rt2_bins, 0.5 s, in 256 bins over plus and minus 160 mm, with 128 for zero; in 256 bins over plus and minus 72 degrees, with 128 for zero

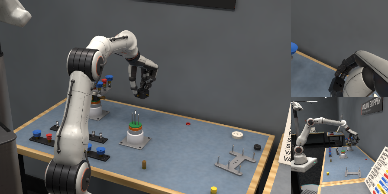R 672 381 181, 1 0 -100, 98 22 1, 42, tips 21 33 177, 34 96 178, 9 97 178, -14 60 80, -31 59 72. Camera -455 -955 917, 60 69 -41, 76 -65 1

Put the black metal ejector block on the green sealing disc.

0 70 82 147 127 128 139 204 128 128 128 128 128 128 128 128 128 128 128 128 128 128 128
